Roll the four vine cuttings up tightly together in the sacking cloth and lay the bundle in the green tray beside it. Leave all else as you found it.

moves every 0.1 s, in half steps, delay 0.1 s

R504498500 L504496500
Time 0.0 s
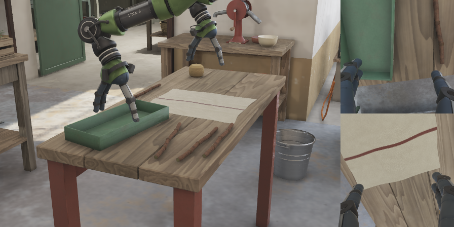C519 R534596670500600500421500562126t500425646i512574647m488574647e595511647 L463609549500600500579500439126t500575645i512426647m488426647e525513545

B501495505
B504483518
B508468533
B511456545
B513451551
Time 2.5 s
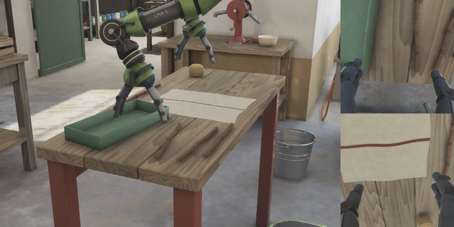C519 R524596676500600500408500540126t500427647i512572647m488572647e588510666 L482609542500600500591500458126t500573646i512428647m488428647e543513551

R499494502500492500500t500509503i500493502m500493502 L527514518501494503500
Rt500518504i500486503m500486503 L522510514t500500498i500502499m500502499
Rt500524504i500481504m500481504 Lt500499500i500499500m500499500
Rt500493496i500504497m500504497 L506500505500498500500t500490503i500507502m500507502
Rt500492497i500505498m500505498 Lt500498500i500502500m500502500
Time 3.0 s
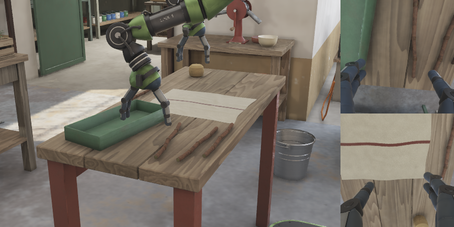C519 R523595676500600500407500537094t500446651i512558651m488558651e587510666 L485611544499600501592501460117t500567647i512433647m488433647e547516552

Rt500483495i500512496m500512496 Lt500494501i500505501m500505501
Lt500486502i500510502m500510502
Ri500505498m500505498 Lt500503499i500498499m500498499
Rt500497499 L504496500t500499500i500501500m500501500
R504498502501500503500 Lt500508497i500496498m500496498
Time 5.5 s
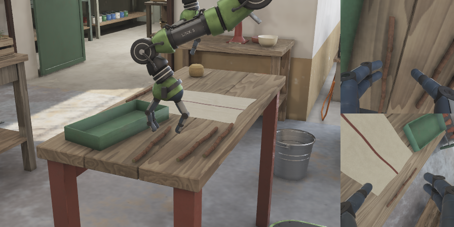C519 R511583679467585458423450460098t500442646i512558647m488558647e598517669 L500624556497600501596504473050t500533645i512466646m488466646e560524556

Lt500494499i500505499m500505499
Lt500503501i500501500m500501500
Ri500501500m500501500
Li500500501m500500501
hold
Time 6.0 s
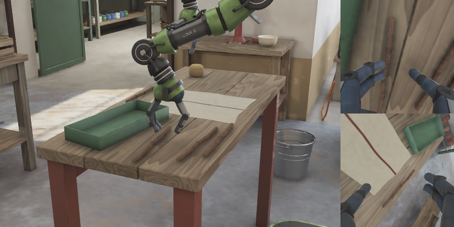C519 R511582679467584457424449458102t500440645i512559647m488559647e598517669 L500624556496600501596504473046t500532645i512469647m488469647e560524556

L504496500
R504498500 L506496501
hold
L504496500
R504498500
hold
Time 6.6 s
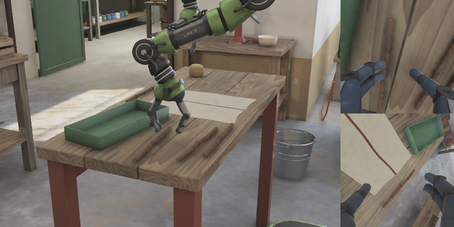C519 R511582679467584457424449458102t500440645i512559647m488559647e598517669 L501624556496600501596504473046t500532645i512469647m488469647e561525556

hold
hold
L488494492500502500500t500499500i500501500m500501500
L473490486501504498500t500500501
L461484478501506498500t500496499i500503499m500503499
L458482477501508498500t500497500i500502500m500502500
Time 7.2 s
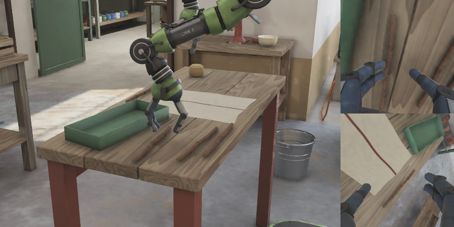C519 R511582679467584457424449458102t500440645i512559647m488559647e598518669 L497623555497600501596503472044t500531646i512470647m488470647e557522555

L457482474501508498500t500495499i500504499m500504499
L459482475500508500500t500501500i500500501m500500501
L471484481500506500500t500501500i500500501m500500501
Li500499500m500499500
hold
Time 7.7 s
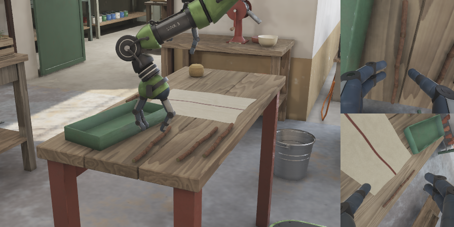C519 R511582679467584457424449458102t500440645i512559647m488559647e598518669 L489620550498600502594503467041t500529645i512472647m488472647e548517554

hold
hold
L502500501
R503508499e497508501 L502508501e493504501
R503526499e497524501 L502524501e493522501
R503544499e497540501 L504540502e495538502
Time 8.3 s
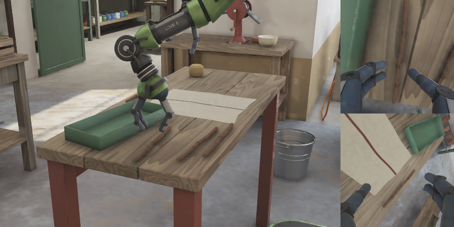C519 R511585679467584457424449458102t500440645i512559647m488559647e598519669 L489622550498600502594503467041t500529645i512472646m488472646e547518554

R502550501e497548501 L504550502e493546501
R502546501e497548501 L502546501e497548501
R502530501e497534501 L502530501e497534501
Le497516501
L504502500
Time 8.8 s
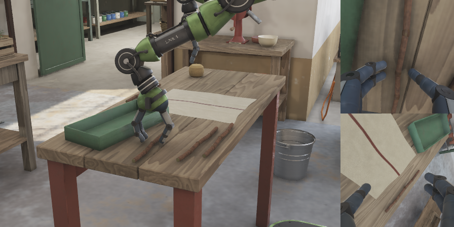C519 R511592679467584457424449458102t500440645i512559647m488559647e598528669 L489630550498600502594503467041t500529645i512472646m488472646e547526554

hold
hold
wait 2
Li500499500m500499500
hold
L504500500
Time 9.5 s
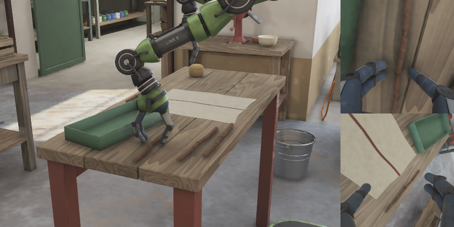C519 R511592679467584457424449458102t500440645i512559647m488559647e598528669 L489630550498600502594503467041t500529645i512471646m488471646e547526554

L504502500
hold
L502502501
hold
L504502502
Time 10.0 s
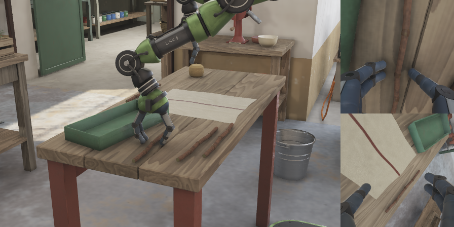C519 R511592679467584457424449458102t500440645i512559647m488559647e598528669 L489631550498600502594503467041t500529645i512471646m488471646e546526554

L504502502
L504496500
hold
Lt500501501
hold
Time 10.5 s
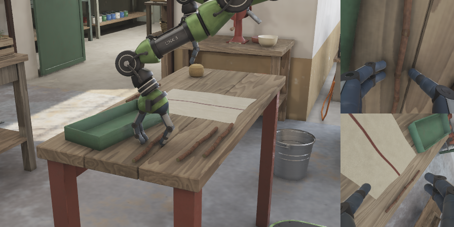C519 R511592679467584457424449458102t500440645i512559647m488559647e598528669 L489631550498600502594503467042t500530646i512471646m488471646e546526554

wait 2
Lt500499500
Lt500498499i500501500m500501500
Lt500495499i500503500m500503500
Lt500491498i500506499m500506499
Lt500489497i500508498m500508498
Lt500501501i500502501m500502501
L504498502t500503502i500499501m500499501
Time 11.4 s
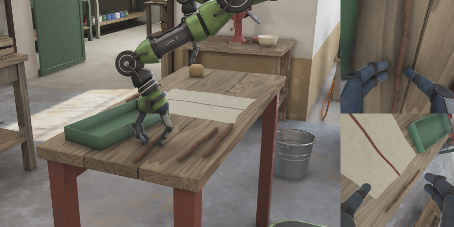C519 R511592679467584457424449458102t500440645i512559647m488559647e598528669 L489631550498600502594503467026t500520643i512477645m488477645e546526554

Lt500503502i500498501m500498501
Lt500496499i500503499m500503499
Lt500491498i500506499m500506499
Lt500489497i500508498m500508498
L503498499i500507498m500507498
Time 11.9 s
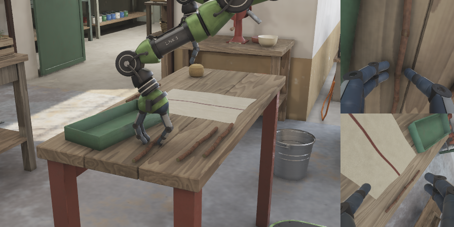C519 R511592679467584457424449458102t500440645i512559647m488559647e598528669 L489631550498600502594503467019t500516644i512480645m488480645e546526554

Lt500504502i500498501m500498501
L503498499t500505503i500497502m500497502
Lt500500501i500500501m500500501
L504500502t500493498i500506499m500506499
Lt500490497i500508498m500508498
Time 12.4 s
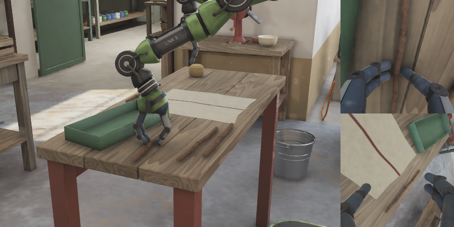C519 R511592679467584457424449458102t500440645i512559647m488559647e598528669 L489631550498600502594503467016t500515644i512482646m488482646e546525554

L504498502t500492497i500507498m500507498
Lt500505502i500497501m500498501
Lt500501501i500500501m500501500
Lt500496499i500503499m500504499
L504500500t500492497i500507498m500507498
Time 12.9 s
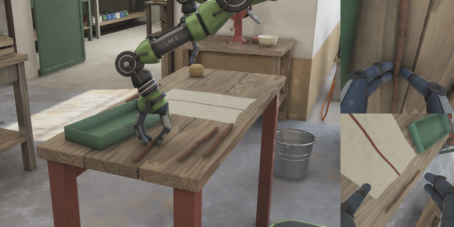C519 R511592679467584457424449458102t500440645i512559647m488559647e598528669 L489631550498600502594503467013t500514644i512484646m488483646e546525554

hold
L502498501t500493497i500506498m500507498
Li500506498
hold
hold
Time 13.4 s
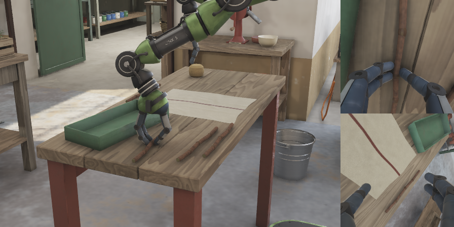C519 R511592679467584457424449458102t500440645i512559647m488559647e598528669 L489631550498600502594503467010t500512644i512485646m488485646e545525554

hold
R496494500501486507500t500501500i500499500m500499500 L506486501502500505500
R488490501501472513500 L509474504502500510500
R483484503501460518500t500505501i500496501m500496501 L516464507504500515500
R484482506502456521500t500503500i500497500m500497500 L519460515505502518500
R484482506502456521500t500507501i500495501m500495501 L529464528505502518500
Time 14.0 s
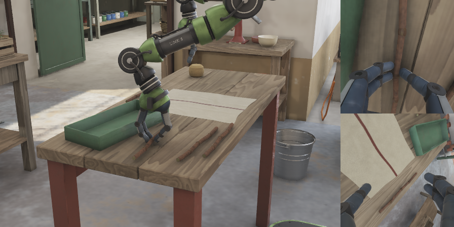C519 R508590679469582451438444445096t500443646i512557647m488557647e597527670 L491627551491600503594510467010t500512644i512485646m488485646e558533554

R482482505503456519500t500502500i500498500m500498500 L535468540506504516500
R482480507504456519500t500504500i500497500m500497500 L545474555505504513500
R482478507507454518500t500509500i500493500m500493500 L551478567504504511500
R482480505507454518500t500501500i500500499m500500499 L557482578504504511500
R483478503508454517500t500506500i500495500m500495500 L561486584504504511500
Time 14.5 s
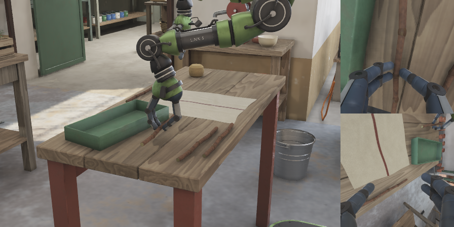C519 R505587680474579445463439429083t500451646i512551647m488551647e594525671 L497622561482598507592519465010t500512644i512485646m488485646e576540556

R481478503508456517500t500496500i500501500m500501500 L564490588504504511500
R481476503511456516500t500498499 L564492588505504509500
R481478504512456516500i500500499m500500499 L559494588505504509500
R479478504513454515500t500501500i500498500m500498500 L556494586
R479478502513456515500t500505500i500496500m500496500 L554496585
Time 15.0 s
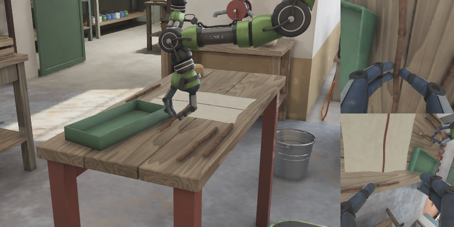C519 R501583680484581443495442419085t500449645i512550647m488550647e591522671 L509620579476597509589526463010t500512644i512485646m488485646e589543557

R479478502516456514500t500503500i500497500m500497500 L551496582502502501500
R482480501516456514500t500505500i500495500m500495500 L551500582501502498500
R481480503518456514500t500501500i500498500m500498500 L547500580502502496500
R483480503518456513500t500504500i500497500m500497500 L547500580500502496500
R483480503518456513500t500501500i500499500m500499500 L545502581500504496500
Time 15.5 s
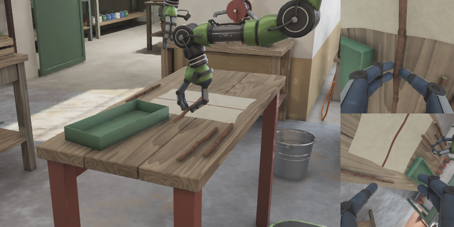C519 R497579681493586449527452416075t500454646i512546647m488546647e588520670 L519620596476597510589526462010t500512644i512485646m488485646e591543558

R483478503521458512500 L546504584
R481478503521458512500 L546506584500502496500
R482478501524458511500t500504500i500497500m500497500 L548506585500502496500
R482476501524458511500t500502500 L546504584
R482478501524458511500t500506500i500496500m500496500 L544504583500502496500
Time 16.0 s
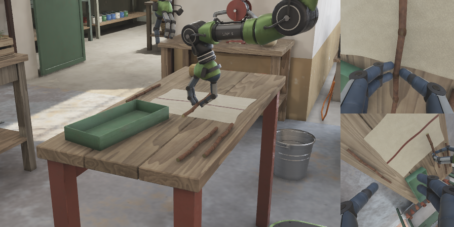C519 R492575682501593463557469424069t500457646i512543647m488543647e586519668 L529621616479597509589523460010t500512644i512485646m488485646e589542563

R482478501526460510500t500501500 L543506580500502496500
R482480501526460510500t500504500i500497500m500497500 L539508579497502492500
R482480501529460509500t500501500i500499500m500499500 L538512576495502487500
R482480501529462509500t500504500i500497500m500497500 L536516573494502484500
R482480501529462509500t500501500i500499500m500499500 L532520567495502482500
